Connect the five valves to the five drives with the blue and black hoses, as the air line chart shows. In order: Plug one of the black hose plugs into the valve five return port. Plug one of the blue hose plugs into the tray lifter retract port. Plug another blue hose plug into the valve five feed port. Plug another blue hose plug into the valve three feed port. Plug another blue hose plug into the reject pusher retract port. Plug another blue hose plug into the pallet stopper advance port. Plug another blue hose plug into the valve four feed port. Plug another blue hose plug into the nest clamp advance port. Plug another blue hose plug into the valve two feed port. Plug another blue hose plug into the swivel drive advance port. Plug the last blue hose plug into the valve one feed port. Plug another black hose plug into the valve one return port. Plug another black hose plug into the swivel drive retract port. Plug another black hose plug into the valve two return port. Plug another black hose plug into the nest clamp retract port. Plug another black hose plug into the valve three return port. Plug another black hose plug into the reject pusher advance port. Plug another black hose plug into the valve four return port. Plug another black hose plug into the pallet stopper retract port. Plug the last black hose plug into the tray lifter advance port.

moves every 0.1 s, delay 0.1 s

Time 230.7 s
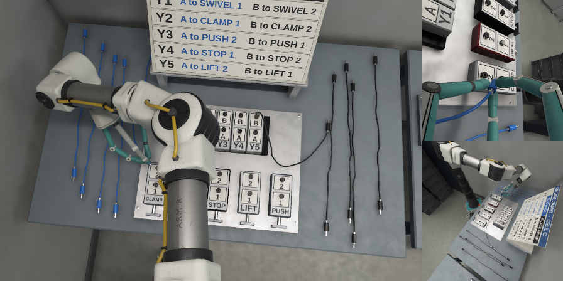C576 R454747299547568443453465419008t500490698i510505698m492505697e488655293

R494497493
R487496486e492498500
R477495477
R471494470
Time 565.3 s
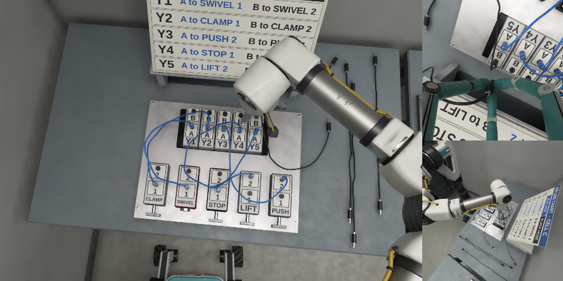C576 R527726330512597523402508518007t500488698i508504698m491504698e587644255

R453500514506500496500
R452503512
R452505511
R452506510t500513495i495492497m508490496
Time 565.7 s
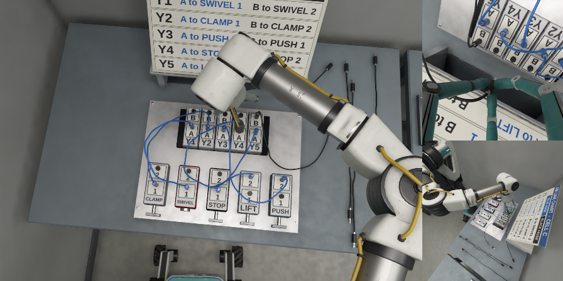C576 R512726336516595528402511518007t500488698i508504698m491504698e573643263

R451507510e457505516
R453511509
R457516507
R466525504
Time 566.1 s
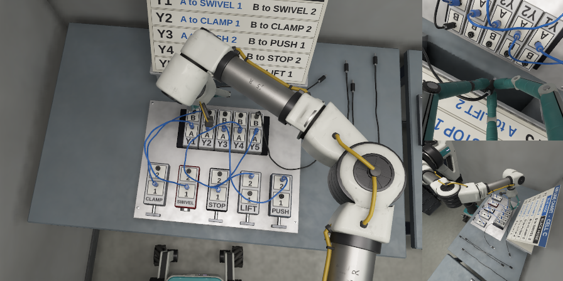C576 R495729339516594529402511518007t500488698i508504698m491504698e559645269

R474532501
R482534497
R487531493
R492522489
